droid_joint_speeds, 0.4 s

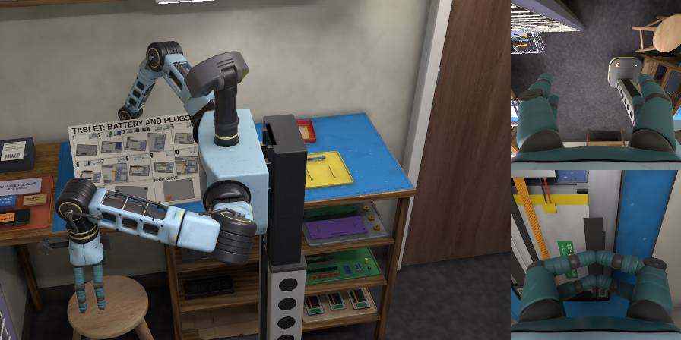R joints -40 128 -29 92 -26 29 55, 326 -565 855, 0 0 -100, -2 100 0, 0, tips 19 -6 109, 19 6 109, -19 6 109, -19 -6 109. L joints -1 120 20 96 123 -103 106, 388 409 1238, 0 0 -100, 0 -100 0, 112, tips 19 66 131, 19 -66 131, -19 -66 131, -19 66 131. Torso joints 738. Base. Camera 207 1409 2227, -13 -80 -59, -99 16 1

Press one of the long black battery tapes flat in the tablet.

[0.11, -0.01, -0.14, 0.10, -0.01, -0.06, -0.04, 1.00, 0.000, 0.000, 0.000, 0.000, 0.000, 0.000, 0.000, 0.000, 0.000, 0.000, 0.000, 0.000, 0.00, 0.00, 0.00, 0.00, 0.00, 0.00, 0.00, 0.00, 0.000, 0.000, 0.000, 0.000, 0.000, 0.000, 0.000, 0.000, 0.000, 0.000, 0.000, 0.000, 0.000, 0.000, 0.000, 0.000]
